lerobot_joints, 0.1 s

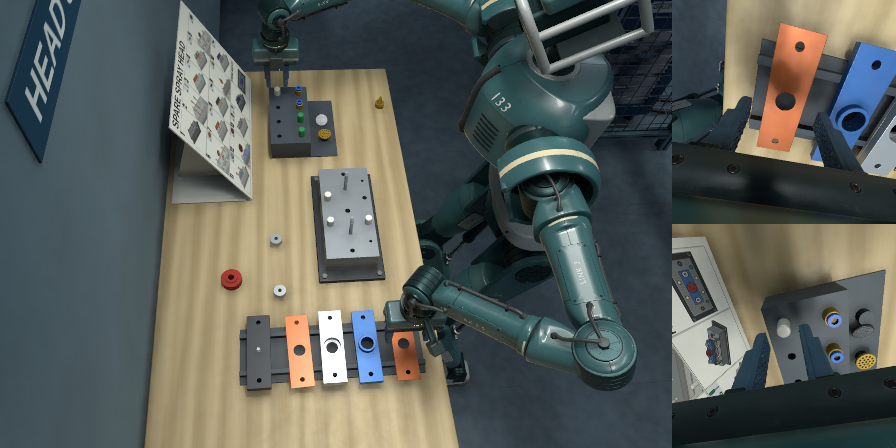R joints 86 40 -93 67 -91 84 -69, 575 -292 101, 0 0 -100, -99 -11 0, 32. L joints 67 99 -90 134 76 -71 -47, 263 383 57, 0 0 -100, 99 11 0, 66. Torso joints 440. Base. Camera 452 875 1179, -3 -56 -83, -100 -2 5
{"right_j1.pos": 86.4, "right_j2.pos": 39.7, "right_j3.pos": -92.6, "right_j4.pos": 67.0, "right_j5.pos": -90.6, "right_j6.pos": 84.4, "right_j7.pos": -69.0, "right_grip.pos": 29, "left_j1.pos": 66.9, "left_j2.pos": 98.6, "left_j3.pos": -89.8, "left_j4.pos": 133.5, "left_j5.pos": 76.5, "left_j6.pos": -71.3, "left_j7.pos": -46.8, "left_grip.pos": 60, "t1.pos": 440.1, "forward.pos": 0.0, "left.pos": 0.0, "turn_left.pos": 0.0}

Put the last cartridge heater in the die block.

{"right_j1.pos": 86.0, "right_j2.pos": 39.7, "right_j3.pos": -92.7, "right_j4.pos": 67.0, "right_j5.pos": -90.9, "right_j6.pos": 83.9, "right_j7.pos": -68.9, "right_grip.pos": 29, "left_j1.pos": 66.9, "left_j2.pos": 98.6, "left_j3.pos": -89.8, "left_j4.pos": 133.5, "left_j5.pos": 76.5, "left_j6.pos": -71.3, "left_j7.pos": -46.8, "left_grip.pos": 60, "t1.pos": 440.0, "forward.pos": 0.0, "left.pos": 0.0, "turn_left.pos": 0.0}
